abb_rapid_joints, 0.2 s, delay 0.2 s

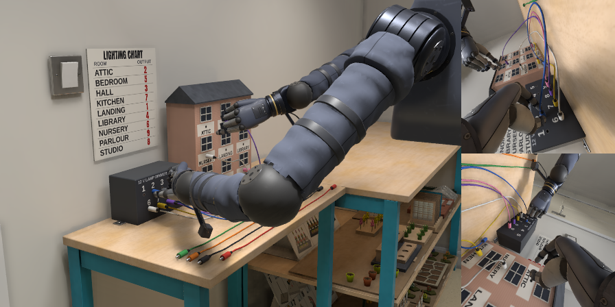R joints 87 35 -110 109 -4 -31 17, 608 -11 978, 92 4 -38, -7 100 -5, 7, tips 15 31 124, 15 63 125, 6 44 74, -10 40 66, -21 39 59. L joints 24 46 -45 90 -46 6 21, 635 207 855, 95 1 -31, -5 99 -11, 5, tips 14 -32 124, 16 -60 126, 6 -45 63, -10 -43 56, -22 -42 51. Torso joints 699. Base. Camera -183 1057 1199, 57 -79 -21, -81 -58 -1
T_ROB_R: MoveAbsJ [87.3,35.1,-110.0,108.8,-3.5,-31.5,17.1], vmax, fine, tool0;
T_ROB_R: g_MoveTo 7.1;
T_ROB_R: Set_thumb [14.9,31.0,124.4];
T_ROB_R: Set_index [15.3,62.6,125.2];
T_ROB_R: Set_middle [6.5,43.6,74.5];
T_ROB_R: Set_ring [-9.7,40.0,65.7];
T_ROB_R: Set_little [-21.4,38.7,59.5];
T_ROB_L: MoveAbsJ [24.2,45.8,-45.5,90.4,-46.2,5.9,20.9], vmax, fine, tool0;
T_ROB_L: g_MoveTo 5.0;
T_ROB_L: Set_thumb [14.5,-32.4,124.2];
T_ROB_L: Set_index [15.5,-59.6,126.0];
T_ROB_L: Set_middle [6.5,-45.1,63.0];
T_ROB_L: Set_ring [-9.9,-42.7,55.9];
T_ROB_L: Set_little [-21.8,-41.7,51.0];
Set_torso [699.1];
Set_base [0.0,0.0,0.0];

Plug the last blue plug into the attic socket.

T_ROB_R: MoveAbsJ [96.9,30.2,-119.5,109.1,12.5,-30.1,14.0], vmax, fine, tool0;
T_ROB_R: g_MoveTo 7.2;
T_ROB_R: Set_thumb [14.9,30.9,124.4];
T_ROB_R: Set_index [15.2,62.5,125.1];
T_ROB_R: Set_middle [6.4,43.8,74.5];
T_ROB_R: Set_ring [-9.5,40.8,65.4];
T_ROB_R: Set_little [-21.4,38.9,59.0];
T_ROB_L: MoveAbsJ [30.5,52.3,-55.3,95.5,-51.5,1.2,34.9], vmax, fine, tool0;
T_ROB_L: g_MoveTo 6.6;
T_ROB_L: Set_thumb [14.5,-31.9,124.2];
T_ROB_L: Set_index [15.5,-62.0,125.9];
T_ROB_L: Set_middle [6.5,-45.6,67.7];
T_ROB_L: Set_ring [-9.9,-40.0,60.6];
T_ROB_L: Set_little [-20.9,-39.1,55.1];
